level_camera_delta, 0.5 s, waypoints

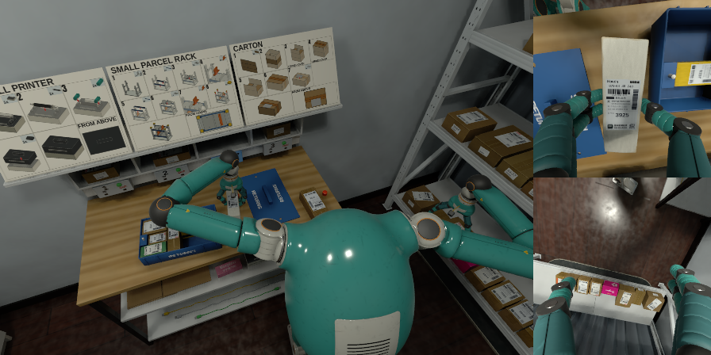R 717 1013 648, 0 100 0, -59 0 80, 126, tips 0 -75 146, 12 74 147, -12 74 147. L -175 959 731, -6 100 -7, -99 -7 -14, 43, tips 0 30 145, 12 -30 147, -12 -30 146. Base. Camera 1084, -2 74 67, 100 3 0

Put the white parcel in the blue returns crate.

R500500500i500500500m500500500 L468474502499542500485t500472490i500524493m500523493
